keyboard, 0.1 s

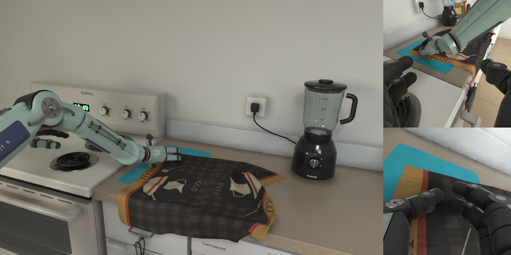R -75 544 1212, 56 38 74, 82 -36 -44, 12, tips 0 -18 177, 15 17 178, -15 16 178. L -459 380 995, 95 27 16, 16 0 -99, 109, tips 0 67 177, 15 -65 178, -15 -65 179. Camera 569, 0 32 95, 100 -1 0

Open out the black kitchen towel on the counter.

R> f1
